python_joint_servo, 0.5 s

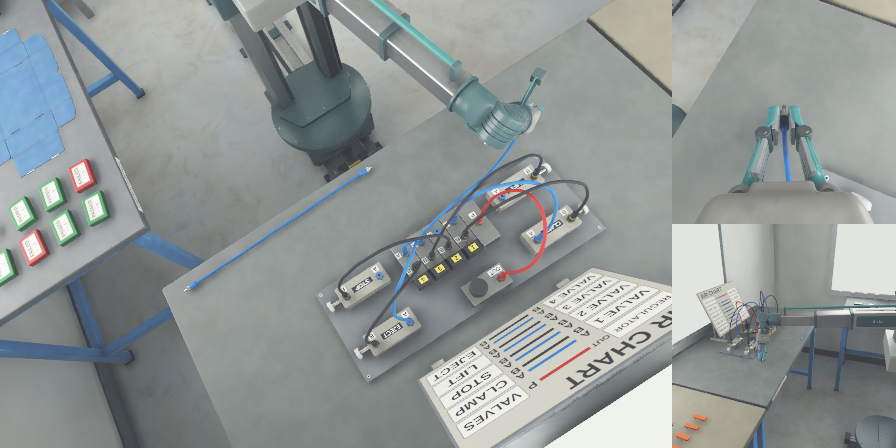R joints -10 86 172 172 45 -93 75, 788 300 50, -23 68 -70, 92 39 8, 12. Torso joints 630. Base. Camera 1158 -243 1066, -36 1 -93, 51 84 -19
arm.servo_j([-0.183, 1.496, 0.172, 0.172, 0.784, -1.617, 1.305])
arm.gripper.move(0.012)
torso.move(0.630)
base.move(0.000, 0.000, 0.000)

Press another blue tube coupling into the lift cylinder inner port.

arm.servo_j([-0.192, 1.556, 0.144, 0.144, 0.529, -1.541, 1.148])
arm.gripper.move(0.000)
